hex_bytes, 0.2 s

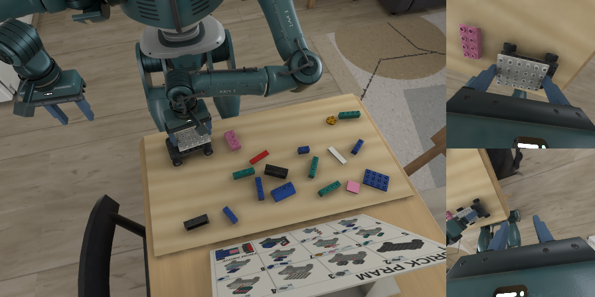R -368 510 394, 0 100 0, -99 0 -16, 50. L -123 680 443, 0 100 0, -94 0 -35, 95. Base. Camera 752, -4 86 50, 100 4 0

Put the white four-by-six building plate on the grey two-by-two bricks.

8008008008008008008AC7FB7FE7A08008008003ED800800800
